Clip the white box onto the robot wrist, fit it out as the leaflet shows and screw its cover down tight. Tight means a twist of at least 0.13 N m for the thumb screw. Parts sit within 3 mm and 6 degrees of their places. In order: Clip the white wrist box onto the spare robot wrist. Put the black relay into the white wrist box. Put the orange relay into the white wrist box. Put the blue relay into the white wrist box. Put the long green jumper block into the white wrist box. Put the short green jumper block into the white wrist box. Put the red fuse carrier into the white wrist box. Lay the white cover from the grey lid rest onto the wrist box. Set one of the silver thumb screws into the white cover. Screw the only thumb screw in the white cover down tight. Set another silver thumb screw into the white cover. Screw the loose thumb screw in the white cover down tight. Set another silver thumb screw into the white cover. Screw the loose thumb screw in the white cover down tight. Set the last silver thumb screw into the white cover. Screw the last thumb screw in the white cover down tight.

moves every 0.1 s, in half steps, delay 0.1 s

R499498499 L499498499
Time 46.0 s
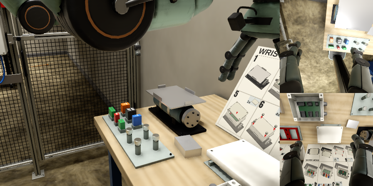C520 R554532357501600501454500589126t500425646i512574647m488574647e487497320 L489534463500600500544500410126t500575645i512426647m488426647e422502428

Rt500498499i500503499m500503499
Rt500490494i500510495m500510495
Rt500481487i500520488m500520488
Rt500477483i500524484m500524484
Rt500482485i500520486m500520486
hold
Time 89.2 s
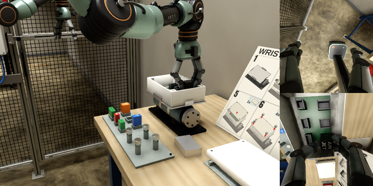C520 R539559439505600502592494539025t500479644i512521646m488521646e481503379 L403534561500600500579499438126t500575645i512426647m488426647e359502500

hold
R496514499
R499510499
R499504499
R499498499
R499496499
R497494500
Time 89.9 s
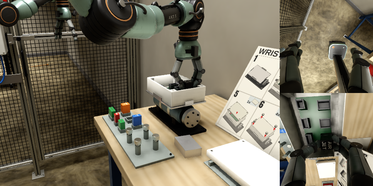C520 R539559439504600501592496539025t500479644i512522646m488522646e481503379 L404534561500600500579500438126t500575645i512426647m488426647e359502500

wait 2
Rt500519493i500484495m500484495
Rt500502500i500498500m500498500
R496494499t500499500i500501500m500501500
R496496499t500498500i500502500m500502500
Rt500498499i500503499m500503499
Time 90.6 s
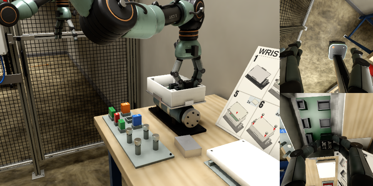C520 R539558439504600501592496539029t500478645i512523647m488523647e481503379 L404533561500600500579500438126t500575645i512426647m488426647e359502500

hold
R499498499
hold
R499496499
R500494497
R500490497
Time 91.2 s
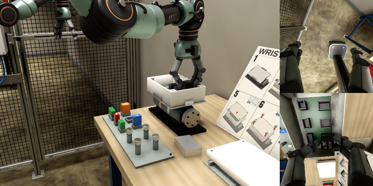C520 R538558438504600501592496539033t500476644i512525646m488526646e482503379 L404534561500600500579500438126t500575645i512426647m488426647e359502500

R499484499t500498501
R494476500
R492464500t500497501
R480464502i500501501
R459474506497498503500
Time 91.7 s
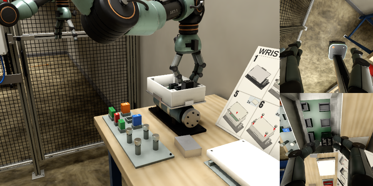C520 R538551439504600501592496539035t500473645i512526646m488526646e483502377 L404534561500600500579500438126t500575645i512426647m488426647e359502500

R440488510497498506500
R432496513
R428502514499500504500
R428506514
R426506513
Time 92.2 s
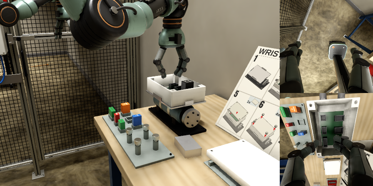C520 R521550442501600500592499540037t500473645i512527647m488526646e473508378 L404534561500600500579500438126t500575645i512426647m488426647e359502500

R426506513
R428504514
R428504514
R429508513
R435516513
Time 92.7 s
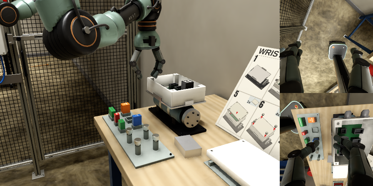C520 R501552446501600500592499540037t500473645i512527647m488526646e455514382 L404534561500600500579500438126t500575645i512426647m488426647e359502500

R442526514
R446538516
R456548515
R466556511
R477560508
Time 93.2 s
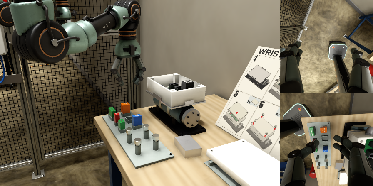C520 R487562450500600499592500540037t500473645i512527647m488526646e438516387 L403534561500600500579500438126t500575645i512426647m488426647e359502500

R490556504
R499546499
R499530499
R499516499
hold
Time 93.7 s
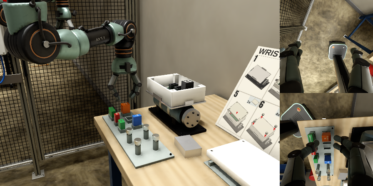C520 R485575451500600499592500540037t500473645i512527647m488526646e436516388 L404534561500600500579500438126t500575645i512426647m488426647e359502500

hold
hold
R499502499
R500506500
R501510499500498497500
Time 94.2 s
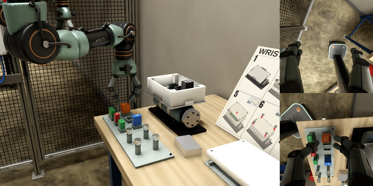C520 R485576451500600499592500540037t500473645i512527647m488526646e436516388 L404534561500600500579500438126t500575645i512426647m488426647e359502500

R500514497
R497518497
R499518499
R499516499
R499516499
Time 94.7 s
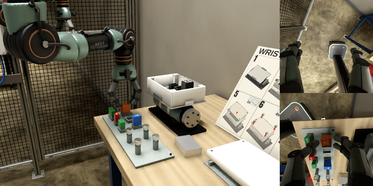C520 R485581451502600499591499540037t500473645i512527647m488526646e436516388 L404534561500600500579500438126t500575645i512426647m488426647e359502500

R500512497
R500506497
hold
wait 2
Rt500508500i500491500m500493501
Rt500512500i500487500m500489501
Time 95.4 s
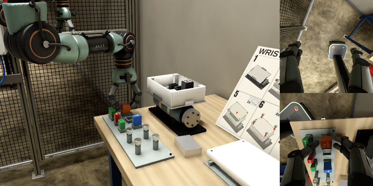C520 R485583451502600499591499540037t500473645i512527647m488526646e436516388 L404534561500600500579500438126t500575645i512426647m488426647e359502500

Rt500512500i500487499m500489500
Rt500505498i500496498m500496498
R499500499t500517492i500486494m500487494
Rt500529484i500477489m500478490
Rt500533482i500474488m500475489
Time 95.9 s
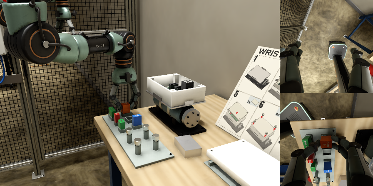C520 R485583451502600499591499540024t500479646i512520647m488520647e436516388 L404534561500600500579500438126t500575645i512426647m488426647e359502500

Rt500533482i500473488m500474489
hold
Rt500532483
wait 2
R499494499
R499488499
R500478497
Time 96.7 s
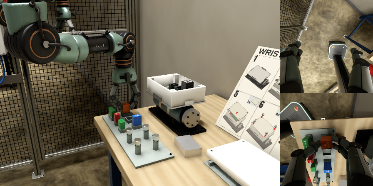C520 R485582451502600499591499540022t500481645i512520646m488520646e436516388 L404534561500600500579500438126t500575645i512426647m488426647e359502500

R500466497
R501454496
R504446493
R510440485
R519440476
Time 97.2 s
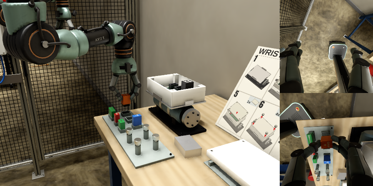C520 R486571450502600500591498540022t500481645i512520646m488520646e437516386 L404534561500600500579500438126t500575645i512426647m488426647e359502500

R523438472501500499500
R522440471
R527442471
R534450475
R543456475500502500500
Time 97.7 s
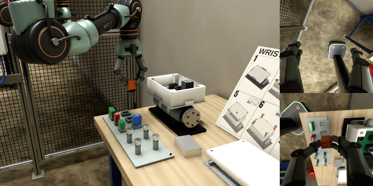C520 R493555443503600501591497540022t500481645i512520646m488520646e449515378 L404534561500600500579500438126t500575645i512426647m488426647e359502500

R550460474
R554464478500500500500
R555472486
R559482501
R562490515
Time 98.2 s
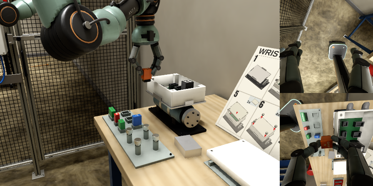C520 R507546439503600500592497540022t500481645i512520646m488520646e468509372 L404533561500600500579500438126t500575645i512426647m488426647e359502500

R562496524
R563496525
R565496524
R562498524
R552506519
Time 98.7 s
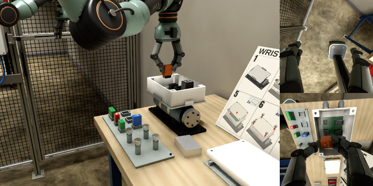C520 R526545446502600500592498540022t500481645i512520646m488520646e478505384 L404534561500600500579500438126t500575645i512426647m488426647e359502500

R541514516
R524520510
R513524504
R503520500
R499512499
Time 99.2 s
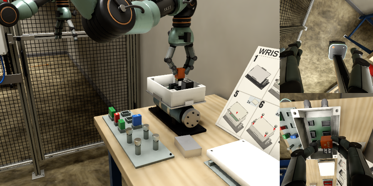C520 R534551449502600500592498540022t500481645i512520646m488520646e480504389 L404534561500600500579500438126t500575645i512426647m488426647e359502500

hold
R497500500
hold
hold
hold
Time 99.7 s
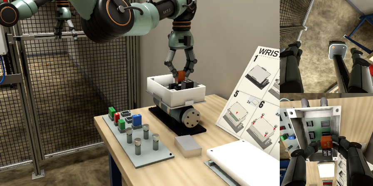C520 R534552449503600500592497540022t500481645i512520646m488520646e480504389 L404534561500600500579500438126t500575645i512426647m488426647e359502500

R497500497
R497502497
R497504497500502500500
R499504499
R499506499501502499500
R499504499501502499500
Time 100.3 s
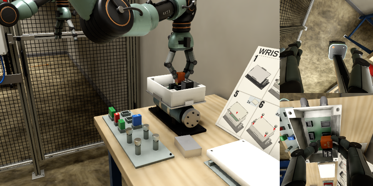C520 R534554449503600500592497539022t500481645i512520646m488520646e479504389 L404534561500600500579500438126t500575645i512426647m488426647e359502500

R497504497
R497502500500502500500
R497504500
R499504499
R497504497
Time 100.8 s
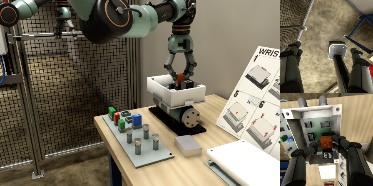C520 R534555449503600501593497538022t500481645i512520646m488520646e479505389 L404534561500600500579500438126t500575645i512426647m488426647e359502500

R497504497
R496506499
R497506500
R497506500
R499506499
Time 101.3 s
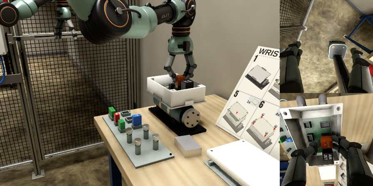C520 R534557449503600501593497538022t500481645i512520646m488520646e478505389 L404534561500600500579500438126t500575645i512426647m488426647e359502500

R499498499
hold
hold
hold
hold
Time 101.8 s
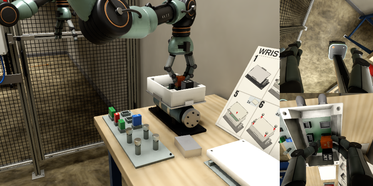C520 R534557449503600501593497538022t500481645i512520646m488520646e479505389 L404534561500600500579500438126t500575645i512426647m488426647e359502500

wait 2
R497504500
R497510500
R497514497
R499514499
hold
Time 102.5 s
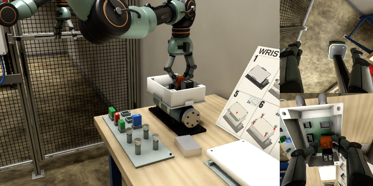C520 R534558449504600501593496538022t500481644i512520646m488520646e478505390 L403534561500600500579500438126t500575645i512426647m488426647e359502500

R499510499
R499512499
hold
R497512500
R497514500
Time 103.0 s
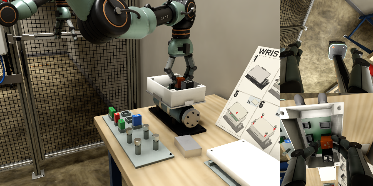C520 R534558449504600501593496538022t500481644i512520646m488520646e478505390 L403533561500600500579500438126t500575645i512426647m488426647e359502500

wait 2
R497508500
R497504500
R497500500
R497498500
hold
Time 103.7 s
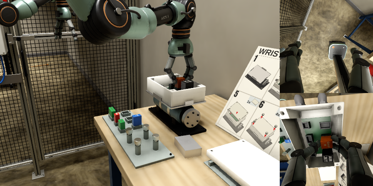C520 R534558449503600501593497538022t500481644i512520646m488520646e478505390 L404534561500600500579500438126t500575645i512426647m488426647e359502500

hold
R497498500t500517493i500485495m500486495
R497496500t500499500i500499500m500499500
Rt500498500i500501500m500501500
Rt500498500i500503500m500502500
Rt500497500i500503500m500503500
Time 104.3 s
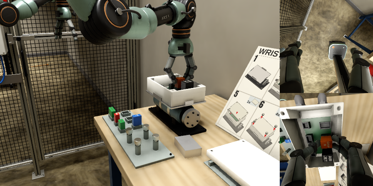C520 R534558449503600501593497538027t500478645i512522647m488522647e478505390 L404534561500600500579500438126t500575645i512426647m488426647e359502500

Ri500503500m500503500
Rt500499500
hold
R499496499
R500494497
R500488497i500501500
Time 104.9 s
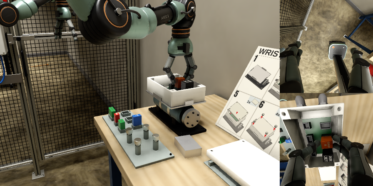C520 R534558449503600501593497538032t500476645i512524647m488525647e478505389 L404534561500600500579500438126t500575645i512426647m488426647e359502500

R497484497t500499500
R494476497t500498500
R490464496
R480466488
R464476477499496504500
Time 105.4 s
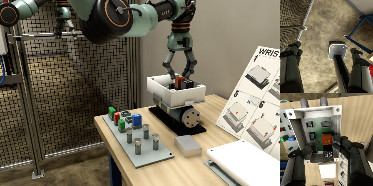C520 R533551449503600501593497538034t500474645i512525647m488525647e479505387 L404534561500600500579500438126t500575645i512426647m488426647e359502500

R451488466
R443496461499498501500
R437504461499498501500
R437508463
R438510465
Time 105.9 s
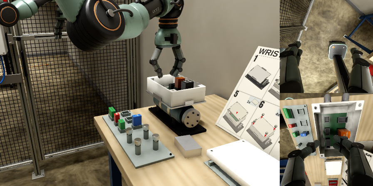C520 R520550440502600500592499540034t500474645i512525647m488525647e474507376 L404534561500600500579500438126t500575645i512426647m488426647e359502500

R438510465
R440512466
R443518466
R448530469
R457542475
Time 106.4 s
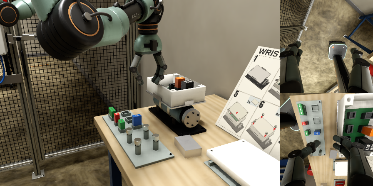C520 R503554430501600500592499540034t500474645i512525647m488525647e462508360 L404534561500600500579500438126t500575645i512426647m488426647e359502500

R465552481
R475558485
R485558490
R493552493
R497544497
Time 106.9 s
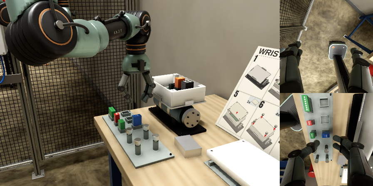C520 R496568426501600500592499540034t500474645i512525647m488525647e453510358 L404534561500600500579500438126t500575645i512426647m488426647e359502500

R500528500
R500514500
hold
hold
hold
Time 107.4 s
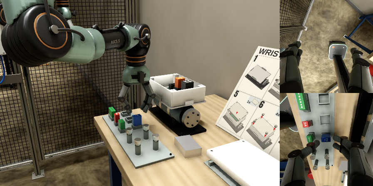C520 R496575426501600500592499540034t500474645i512525647m488525647e451511360 L404534561500600500579500438126t500575645i512426647m488426647e359502500

R497500497
R499504496
R499512496
R499516496
R499516499
R497516500
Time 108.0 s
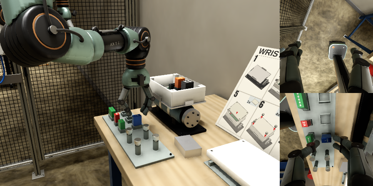C520 R496578425501600499592499540034t500474645i512525647m488525647e450511360 L404534561500600500579500438126t500575645i512426647m488426647e359502500

R497516500
R499516499
R499514499
R499508499
hold
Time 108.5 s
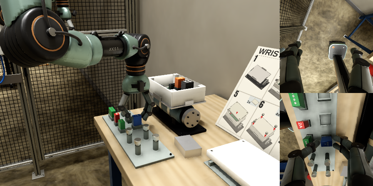C520 R496583426501600500592499540034t500474645i512525647m488525647e449512362 L404534561500600500579500438126t500575645i512426647m488426647e359502500

hold
hold
Rt500507501i500491500m500492500
Rt500511501i500487500m500488500
Rt500511500i500487500m500488500
Rt500505498i500496498m500497499
